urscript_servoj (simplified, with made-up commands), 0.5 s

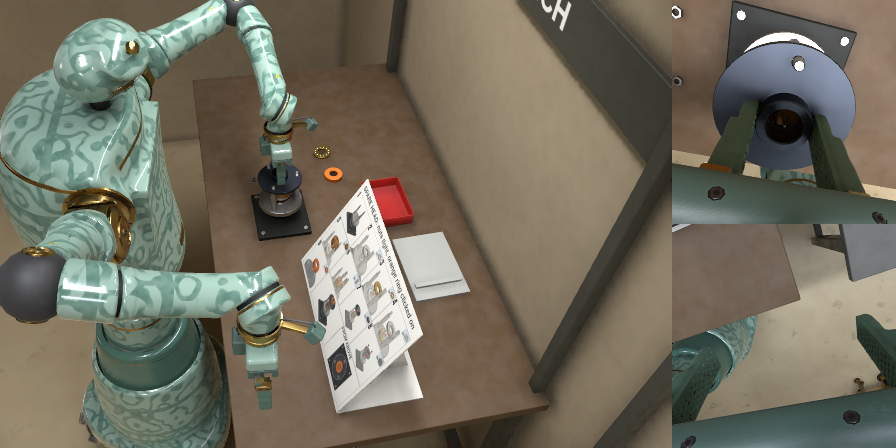R joints 12 129 -17 115 147 -82 33, 330 -465 319, 1 0 -100, 0 -100 0, 110. L joints 109 42 -118 122 113 -82 107, 382 176 158, 0 0 -100, 11 -99 0, 41. Torso joints 392. Base. Camera 347 -1014 1290, 10 66 -74, 99 -10 5
right: servoj([0.2055, 2.2522, -0.2881, 2.0064, 2.5709, -1.4253, 0.5846])
right: rq_move(0)
left: servoj([1.9005, 0.7300, -2.0600, 2.1217, 1.9728, -1.4263, 1.8629])
left: rq_move(159)
set_torso([0.392])
set_base([0.000, 0.000, 0.0000])

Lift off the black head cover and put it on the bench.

left: servoj([1.9037, 0.7271, -2.0578, 2.1164, 1.9815, -1.4289, 1.8596])
left: rq_move(166)
